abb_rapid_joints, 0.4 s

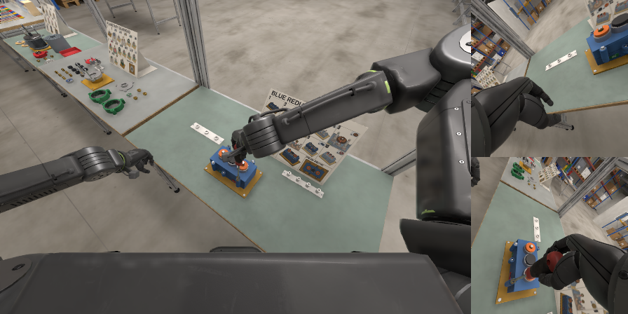R joints 110 27 -116 131 52 -66 99, 416 -12 1144, 0 0 -100, 95 32 0, 25, tips 11 20 104, 21 59 106, 5 56 105, -9 36 47, -18 35 43. L joints 44 87 -71 127 41 -42 50, 421 323 1043, 0 0 -100, -99 17 0, 10, tips 13 -24 105, 13 -56 106, 5 -37 62, -9 -34 55, -18 -33 50. Torso joints 894. Base. Head 0 56. Camera 124 1 1552, 56 0 -83, 0 -100 0
T_ROB_R: MoveAbsJ [109.5,26.5,-115.7,131.2,52.2,-66.3,98.5], vmax, fine, tool0;
T_ROB_R: g_MoveTo 25.0;
T_ROB_R: Set_thumb [11.0,19.9,104.0];
T_ROB_R: Set_index [20.8,59.0,105.6];
T_ROB_R: Set_middle [4.8,56.0,104.8];
T_ROB_R: Set_ring [-8.8,35.7,47.1];
T_ROB_R: Set_little [-18.1,34.6,42.9];
T_ROB_L: MoveAbsJ [43.9,86.7,-70.9,126.7,41.5,-41.9,50.5], vmax, fine, tool0;
T_ROB_L: g_MoveTo 9.9;
T_ROB_L: Set_thumb [13.0,-23.7,105.0];
T_ROB_L: Set_index [12.7,-55.7,105.7];
T_ROB_L: Set_middle [5.4,-36.7,62.3];
T_ROB_L: Set_ring [-8.5,-33.9,55.3];
T_ROB_L: Set_little [-18.1,-33.2,49.7];
Set_torso [893.7];
Set_base [0.0,0.0,0.0];
Set_head [0.0,55.9];

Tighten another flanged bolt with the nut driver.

T_ROB_R: MoveAbsJ [109.7,27.1,-115.8,131.1,52.3,-64.8,96.3], vmax, fine, tool0;
T_ROB_R: g_MoveTo 11.8;
T_ROB_R: Set_thumb [10.2,19.8,104.1];
T_ROB_R: Set_index [21.6,59.0,105.5];
T_ROB_R: Set_middle [4.8,56.9,104.8];
T_ROB_R: Set_ring [-9.0,35.9,46.8];
T_ROB_R: Set_little [-17.5,33.8,43.6];
T_ROB_L: MoveAbsJ [43.9,86.7,-71.0,126.7,41.5,-41.9,50.4], vmax, fine, tool0;
T_ROB_L: g_MoveTo 9.6;
T_ROB_L: Set_thumb [12.8,-23.2,105.0];
T_ROB_L: Set_index [12.6,-55.4,105.7];
T_ROB_L: Set_middle [5.3,-36.0,61.7];
T_ROB_L: Set_ring [-8.6,-33.9,55.0];
T_ROB_L: Set_little [-18.1,-33.3,49.7];
Set_base [0.0,-0.1,0.0];
Set_head [-0.1,55.9];
